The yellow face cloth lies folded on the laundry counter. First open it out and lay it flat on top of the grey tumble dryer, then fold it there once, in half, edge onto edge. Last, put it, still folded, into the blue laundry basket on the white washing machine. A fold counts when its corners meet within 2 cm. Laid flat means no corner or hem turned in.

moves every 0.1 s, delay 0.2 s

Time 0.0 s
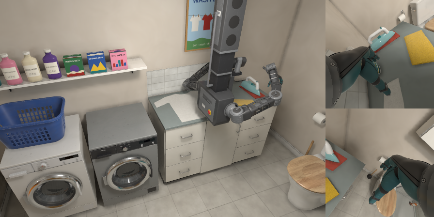C534 R760748711500600500594500533096t515488623i521606624m504606625r487607622e719727617 L659771790500600500405500468096t515512623i521394624m504394625r487393622e569783779

hold
R500499500 L500499500
R500496500e500496500 L500496500e500496500
R500492500e500491500 L500491500e500491500
R500487500e500487500 L500487500e500487500
R500484500e500484500 L500484500e500484500
R500480500e500481500 L500480500e500480500
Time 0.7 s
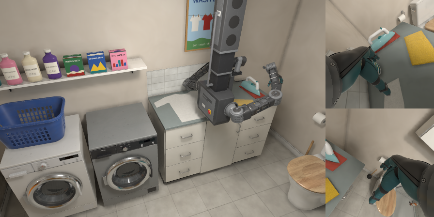C534 R760747711500600500594500533096t515488623i521606624m504606625r487607622e719725617 L659769790500600500405500468096t515512623i521394624m504394625r487393622e569781779

R500476500e500477501 L500476500e501477501
R500473500e499475501 L500473500e502475502
R500474500e499476501 L500475500e501476502
R500479500e500479500 L500479500e500479500
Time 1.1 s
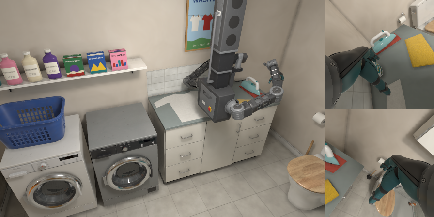C534 R760737711500600500594500533096t515488623i521606624m504606625r487607622e719715617 L659759790500600500405500468096t515512623i521394624m504394625r487393622e570770779

R500480500e500480500 L500480500e500479500
R500480500e500480500 L500480500e500480500
R500480500e500480500 L500480500e500480500
R500480500e500480500 L500480500e500480500
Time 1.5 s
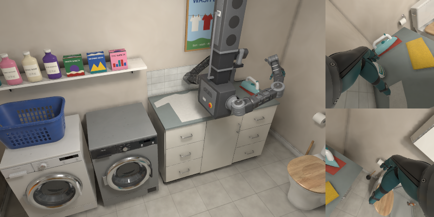C534 R761727711500600500594501533096t515488623i521606624m504606625r487607622e718706617 L659750790500600500405500468096t515512623i521394624m504394625r487393622e570761779

R500480500e500480500 L500480500e500480500
R500480500e500480500 L500480500e500480500
R500481500e500480500 L500481500e500481500
R500480500e500480500 L500480500e500480500
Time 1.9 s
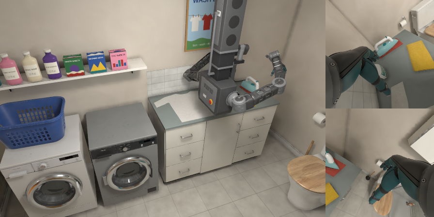C534 R760719711500600500594500533096t515488623i521606624m504606625r487607622e718698617 L659741790500600500405500468096t515512623i521394624m504394625r487393622e570753779

R500480500e500480500 L500480500e500480500
R500480500e500480500 L500480500e500480500
R500480500e500481500 L500481500e500481500
R500481500e501481500 L500482500e500481499
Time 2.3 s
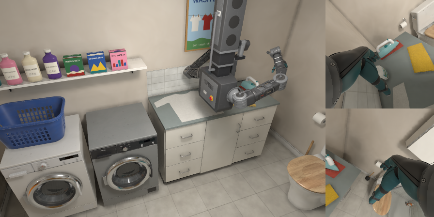C534 R760711711500600500594500533096t515488623i521606624m504606625r487607622e718691617 L659734790500600500405500468096t515512623i521394624m504394625r487393622e570746780

R500481500e500480500 L500480500e500480499
R500480500e500479500 L500479500e500479500
R500478500e500479500 L500478500e500478500
R500478500e500478500 L500478500e500478500
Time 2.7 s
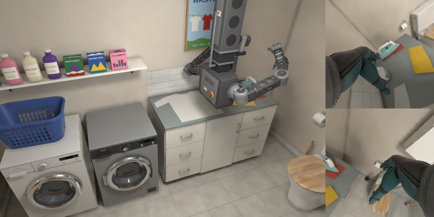C534 R760702711500600499594500533096t515488623i521606624m504606625r487607622e719681617 L659724790500600500405500468096t515512623i521394624m504394625r487393622e570736779

R500478500e500478500 L500478500e500478500
R500479500e500478500 L500479500e500479500
R500479500e500479500 L500479500e500479500
R500480500e500479500 L500480500e500480500
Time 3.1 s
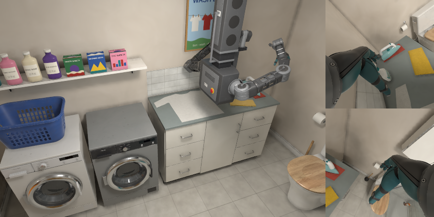C534 R760693711500600500594500533096t515488623i521606624m504606625r487607622e719672617 L659715790500600500405500468096t515512623i521394624m504394625r487393622e570727779

R500481500e500480500 L500481500e500480500
R500480500e500481500 L500480500e500480500
R500479500e500480500 L500479500e500480500
R500480500e500479500 L500480500e500480499
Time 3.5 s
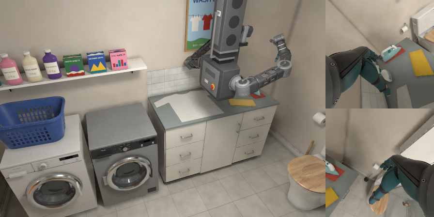C534 R760685711500600500594501533096t515488623i521606624m504606625r487607622e719663617 L659707790500600500405500468096t515512623i521394624m504394625r487393622e570718779

R500480500e500479500 L500481500e499480499
R500481500e501481500 L500482500e499480499
R500484500e501482499 L500484500e498482498
R500489500e501486499 L500488500e499487498
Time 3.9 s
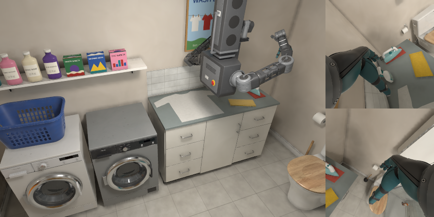C534 R760676711500600500594500533096t515488623i521606624m504606625r487607622e719655617 L659698790500600500405500468096t515512623i521394624m504394625r487393622e569710779

R500494500e501492499 L500493500e500492499
hold
hold
hold
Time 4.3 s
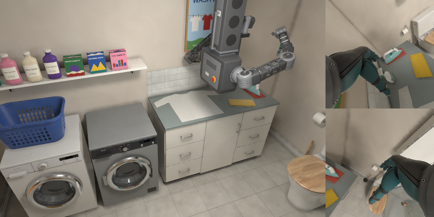C534 R760672711500600500594500533096t515488623i521606624m504606625r487607622e719651617 L659694790500600500405500468096t515512623i521394624m504394625r487393622e569706778

hold
R499502503502500501500
R496506507504500503500
R493511511507500506500
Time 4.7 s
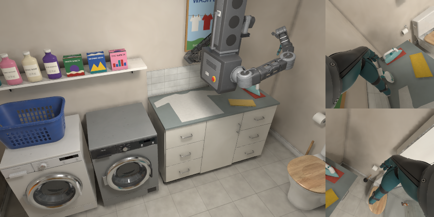C534 R760672712499600501594501533096t515488623i521606624m504606625r487607622e719651617 L659694790500600500405500468096t515512623i521394624m504394625r487393622e569706779

R490514515511499508500e504510496
R487517519514500510500e505513495
R483519522517501513500e506516495
R478520525519501517500e506520494
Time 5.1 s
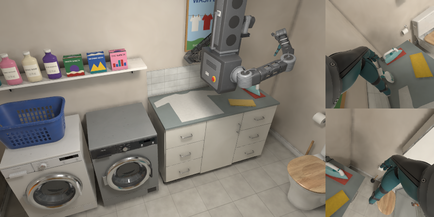C534 R756678718488598515594506534096t515488623i521606624m504606625r487607622e721655615 L659694790500600500405500468096t515512623i521394624m504394625r487393622e569706779

R474520526521502520500e506524493
R470518527523504524500e506526492
R467515527525505529500e505529489
R465509525527507533500e505531488
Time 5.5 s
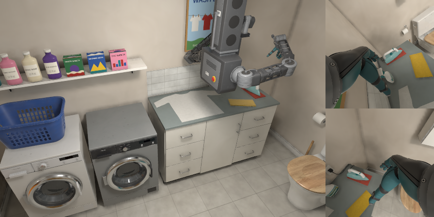C534 R744686730463583542591523535096t515488623i521606624m504606625r487607622e723665613 L659694790500600500405500468096t515512623i521394624m504394625r487393622e569706779

R465504522527508537500e504534488
R467497518526509542500e502535487
R471494512525511547500e500539486
R477488506525512552500e497543483
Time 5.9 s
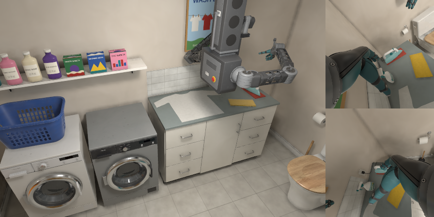C534 R728686741438534571574554539096t515488623i521606624m504606625r487607622e725678608 L659694790500600500405500468096t515512623i521394624m504394625r487393622e569707779

R485486499524512556500e495543482
R494486492523512559500e492543480
R503488485522512562500e490542480
R513494478521511564500e487542479
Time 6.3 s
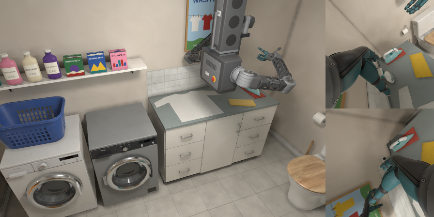C534 R722677741455461581526581553096t515488623i521606624m504606625r487607622e723695601 L659694790500600500405500468096t515512623i521394624m504394625r487393622e569706779

R521502472521511566500e484542478
R527511468520511567500e481540478
R529523463520510567500e477540477
R531535459520511568500e475539476
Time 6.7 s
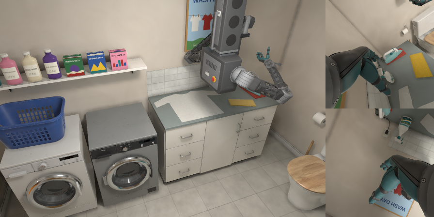C534 R732676730525429566466557575096t515488623i521606624m504606625r487607622e717711592 L659694790500600500405500468096t515512623i521394624m504394625r487393622e569706779

R526546456522511567500e473536476
R521554456521512564500e473530476
R513560454520514562500e471527476
R504565454519516559500e471524477
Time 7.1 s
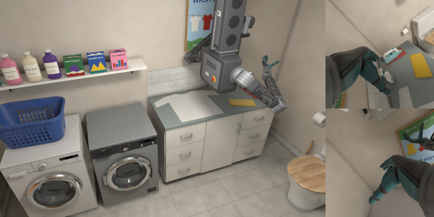C534 R746692714583465544453498588096t515488623i521606624m504606625r487607622e710722584 L659694790500600500405500468096t515512623i521394624m504394625r487393622e569706779

R495567454519517556500e471521477
R487566455517519552500e472518478
R479564456515520549500e473514479
R473559457513521545500e474511480
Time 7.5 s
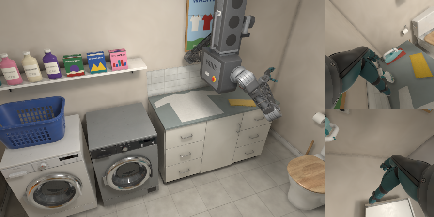C534 R746726692588542521505449586096t515488623i521606624m504606625r487607622e695734571 L659694790500600500405500468096t515512623i521394624m504394625r487393622e569706779

R468554459511521541500e475509481
R465548461508521536500e477508483
R463541464506521532500e479506485
R463535466504520529500e481504486
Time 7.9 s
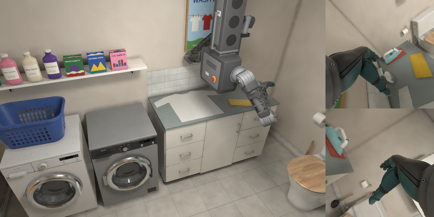C534 R732751674552585509559456568096t515488623i521606624m504606625r487607622e685738562 L659694790500600500405500468096t515512623i521394624m504394625r487393622e569706779

R465528469502518525500e483502488
R467523473501516521500e485502489
R471518477500514518500e487501491
R476514480500512514500e490500493
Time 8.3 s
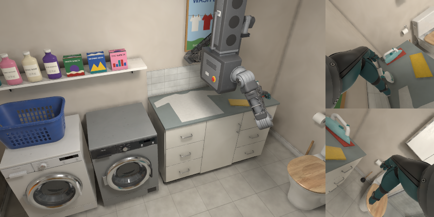C534 R716764660519598503586482547096t515488623i521606624m504606625r487607622e677739556 L659694790500600500405500468096t515512623i521394624m504394625r487393622e569706779

R481510484499509511500e492500494
R485507488499507508500e494501497
R491503493499504505500e497500499
R496501497
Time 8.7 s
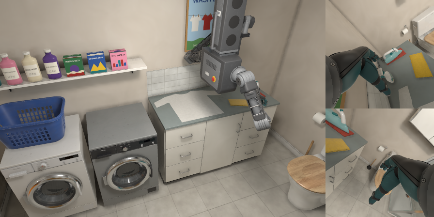C534 R707769653503600501593497536096t515488623i521606624m504606625r487607622e674739554 L659694790500600500405500468096t515512623i521394624m504394625r487393622e569706779

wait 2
R500500500
L500501500
L502504500500499501500
L503509500499498501500
L505513499499498502500e503505499
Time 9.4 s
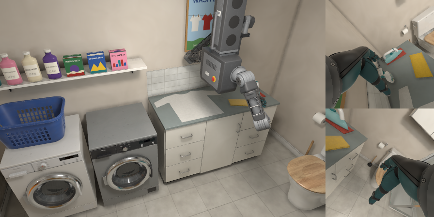C534 R705769652500600500594500533096t515488623i521606624m504606625r487607622e673739553 L660694790500600500405500468096t515512623i521394624m504394625r487393622e569706779

L507518498498497502500e505508498
R500500500500501500500 L509521498498496503500e505509498
L510526497498496503500e504509497
L511530495498496504500e505510497
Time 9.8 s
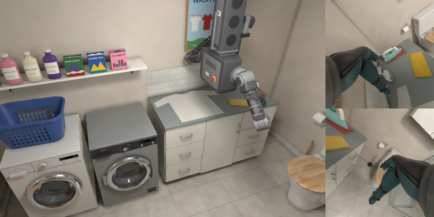C534 R705769652500600500594500533096t515488623i521606624m504606625r487607622e673739553 L662701789497600498407496464096t515512623i521394624m504394625r487393622e571709778

L512533493498496504500e506512497
L513535490499495504500e507513496
L514538487499495504500e508514495
L515539484499496504500e509515494
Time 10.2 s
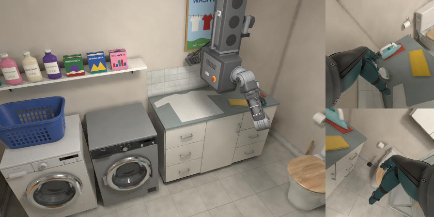C534 R705769652500600500595500533096t515488623i521606624m504606625r487607622e673739553 L666712787492600495409491459096t515512623i521394624m504394625r487393622e572712777

L516541480499497504500e510516494
L516541476500497504500e511516493
L516541472500497503500e512517492
L516539469501498502500e512517492
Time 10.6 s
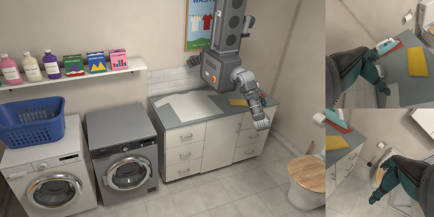C534 R705769652500600500595500533096t515488623i521606624m504606625r487607622e673739553 L673730780485599493413484453096t515512623i521394624m504394625r487393622e577720774

L515538465501499502500e513517492
L515535462501500501500e513516491
L514533459501501500500
L513530456502502499500
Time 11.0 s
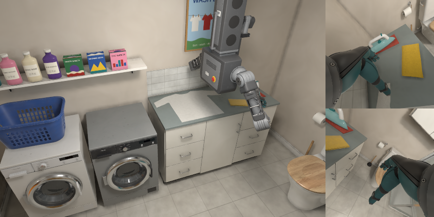C534 R705769652500600500595500533096t515488623i521606624m504606625r487607622e673739553 L678745768482598493415481451096t515512623i521394624m504394625r487393622e581725772

L511527454502503498500e513514491
L510523453501503497500e513512492
L508520454501503497500e513511492
L506517454501504496500e513510491
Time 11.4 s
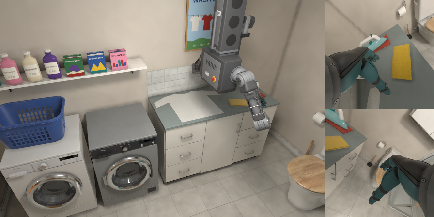C534 R705769652500600500595500533096t515488623i521606624m504606625r487607622e673739553 L684759748483598497413484453096t515512623i521394624m504394625r487393622e589733767

L504514455501504496500e512509491
L503511457501504496500e512508492
L502509459500504495500e511507493
L500507462500505495500e509507494
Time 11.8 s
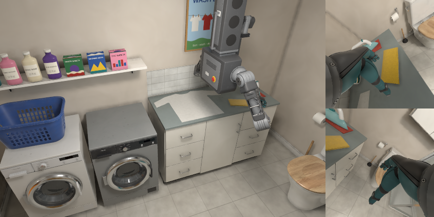C534 R705769652500600500595500533096t515488623i521606624m504606625r487607622e673739553 L687766729488599499410489457096t515512623i521394624m504394625r487393622e594737764

L499504465500505495500e509506494
L499503469500504496500e508505494
L498502473499503496500e507504495
L497502478499503497500e505503497
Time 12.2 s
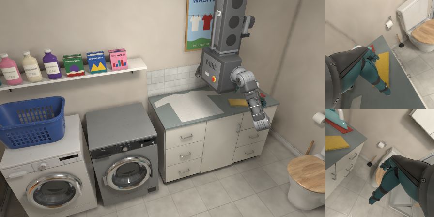C534 R705769652500600500595500533096t515488623i521606624m504606625r487607622e673739553 L688768715494600501408495462096t515512623i521394624m504394625r487393622e597739762

L498501483499502498500e505502498
L499500488500502498500e504501498
L499500492e502501499
hold
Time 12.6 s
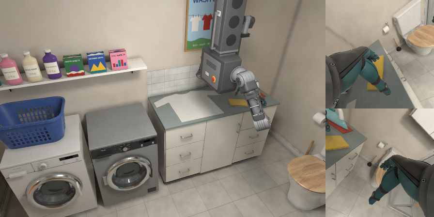C534 R705769652500600500595500533096t515488623i521606624m504606625r487607622e673739553 L687769706499600500406499466096t515512623i521394624m504394625r487393622e600740760

hold
hold
B500500501
B502500505
B506500512
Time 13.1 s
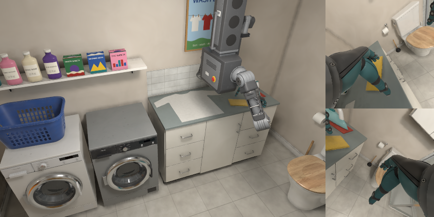C534 R705769652500600500595500533096t515488623i521606624m504606625r487607622e673739553 L687769704500600500406500467096t515512623i521394624m504394625r487393622e601741760

B510500521
B514500529
B518499537
B523498544
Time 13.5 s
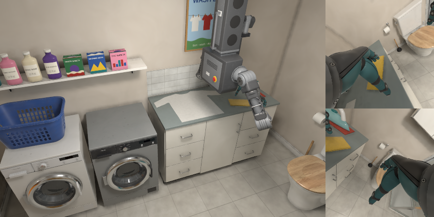C534 R707769656500600500593500537096t515488623i521606624m504606625r487607622e681739558 L687769708500600500407500463096t515512623i521394624m504394625r487393622e598741760

B527497551
B530496558
B533495564
B536492569
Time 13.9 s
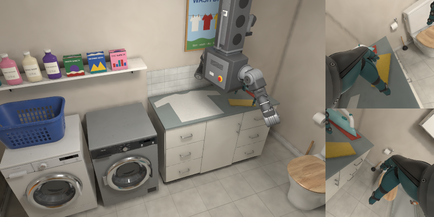C534 R715769672500600500587500549096t515488623i521606624m504606625r487607622e704739571 L688769720500600500413500451096t515512623i521394624m504394625r487393622e593740759

B540489573
B542487578
L500500501500500500500 B544484581
B544480584
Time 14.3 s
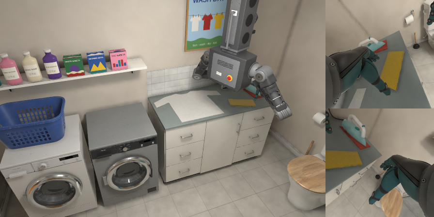C534 R724769691500600500577500563096t515488623i521606624m504606625r487607622e728739588 L689769734500600500423500436096t515512623i521394624m504394625r487393622e588740757

B544476585
B543473586
B542471586
B540469586
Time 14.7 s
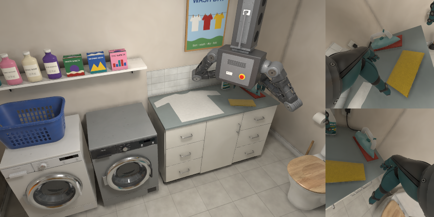C534 R733769721500600500557500582096t515488623i521606624m504606625r487607622e769739626 L688769752500600500443500418096t515512623i521394624m504394625r487393622e585740745

B537467585
B533466583
B529465579
B525466575
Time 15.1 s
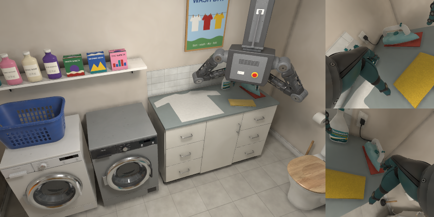C534 R737769744500600500535500594096t515488623i521606624m504606625r487607622e795739660 L686769763500600500465500406096t515512623i521394624m504394625r487393622e588740730

B522468571
B518470567
B515472561
B512474554
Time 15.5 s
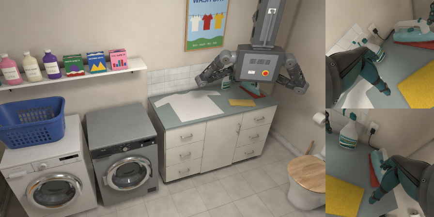C534 R737769760500600500514500599096t515488623i521606624m504606625r487607622e811739689 L682769767500600500486500401096t515512623i521394624m504394625r487393622e594740714

B509477547
B507481541
B505485533
B503489525
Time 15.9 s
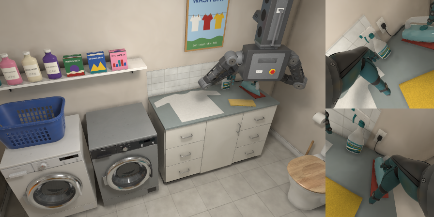C534 R735769768500600500500500600096t515488623i521606624m504606625r487607622e817739705 L680769767500600500500500400096t515512623i521394624m504394625r487393622e599740704

B502493517
B501496509
L500500500
hold
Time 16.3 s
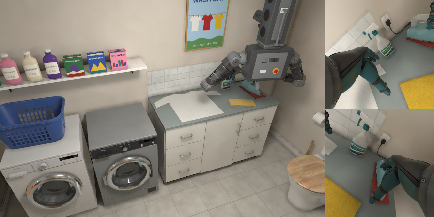C534 R733769771500600500492500600096t515488623i521606624m504606625r487607622e820739715 L678769767500600500508500400096t515512623i521394624m504394625r487393622e602740697

hold
hold
R500501499t500501500i500499500m500499500r500499500 L500501499t500499500i500501500m500501500r500501500
R500504495500501500500 L501504496500501500500
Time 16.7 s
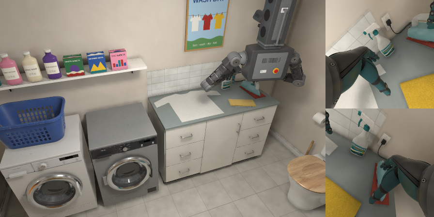C534 R733769771500600500492500600096t515488623i521606624m504606625r487607622e821739716 L678769767500600500508500400096t515512623i521394624m504394625r487393622e603741697

R501508488i500498501r500497500 L502508491500502500500i500502501r500503500
R502515478500503500500t500502501m500497500 L503515483500503500500t500498501m500502500
R502521470500504500500t500504501i500496501m500495500r500496500 L504520477501504500500t500496501i500504501m500505500r500504500
R501525464501504500500t500508502i500495501m500499500 L505525472501504500500t500492502i500505501m500501500r500503500
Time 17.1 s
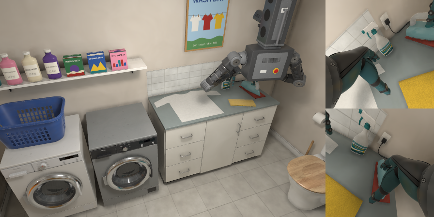C534 R734772767500600500494500600096t515489623i521604625m504605625r488604622e822739712 L679772763500600500506500400096t515511623i521396625m504395625r488396622e602740694

R502526462501505500500t500505501i500495500m500496500r500496500 L506527471500505500500t500495501i500505500m500504500r500504500
R503527461500505500500t500508501i500497501m500498500r500496500e505498475 L506528470500505500500t500493501i500503501m500502500r500504500
R503527461500505500500t500516502i500492502m500494501r500495500e504497477 L506527471501505500500t500485502i500507502m500506501r500505500
R503526463500505500500t500501500i500499500m500499500e503497478 L506525472501505499500t500498500i500502500m500505500
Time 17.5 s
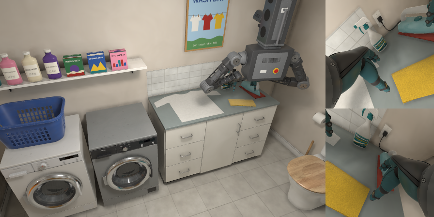C534 R735783751500600501501499600088t515496625i521598626m504601625r488600622e824739701 L681784751499600501499501400088t515504625i521402626m504399625r488400622e599738685

R502524466500504500500t500508501i500493500m500496500r500497500e501498480 L505523474500505499500t500494501i500505500m500503500r500503500
R501518475500503500500t500494498i500502498m500497499e500499485 L503518480500504500500t500506498i500498498m500503499
R501512483501502500500t500500499i500501500m500498500e500500490 L503512487t500501500i500498500m500501500
R500505492t500514499i500493500m500494500 L502506494500501500500t500487500i500506501m500506500
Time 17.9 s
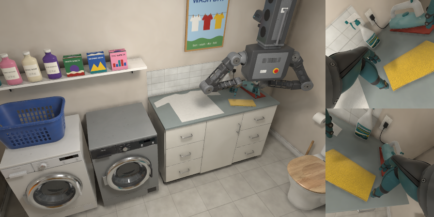C534 R736793737500600501507499600074t515505626i521592626m504596625r488596622e825738693 L684793741500600501493501400077t515497626i521407626m504404625r488404622e597736680

Rt500497499i500500499m500499500 Lt500498500i500503500m500502500
R500500501i500501499 Lt500489500i500508500m500504500
Lt500510499i500496499m500497500
Lt500509499
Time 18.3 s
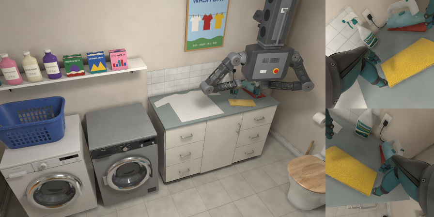C534 R736794735500600502508498600073t515504625i521592625m504594625r488595622e825738692 L684795739500600502492502400069t515492626i521410626m504408625r488405622e597737679

R500501500t500498500 L500501501m500497500
R501506500 L500505501
R501512500 L500511500
R501520500 L501520500
